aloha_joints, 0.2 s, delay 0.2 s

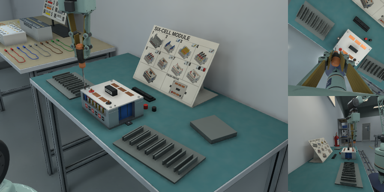R joints 53 14 108 0 58 6, 399 -497 263, 0 0 -100, -86 -51 0, 29. Torso joints 10. Camera -680 3 668, 71 -53 -46, -60 -80 0
[0.929, 0.236, 1.886, -0.005, 1.021, 0.109, 0.16, 0.010]

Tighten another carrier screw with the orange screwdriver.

[0.931, 0.236, 1.891, -0.002, 1.018, 0.732, 0.08, 0.010]
